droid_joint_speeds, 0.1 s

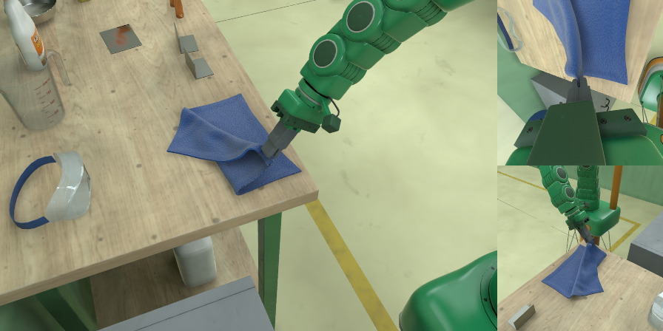R joints -26 6 19 31 4 11 3, 474 326 77, -6 62 -78, 6 -78 -63, 3. Camera -78 571 728, 62 -22 -76, -36 -93 -2

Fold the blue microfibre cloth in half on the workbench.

[0.42, 0.10, 0.37, 0.06, -0.33, -0.04, -0.52, 1.00]
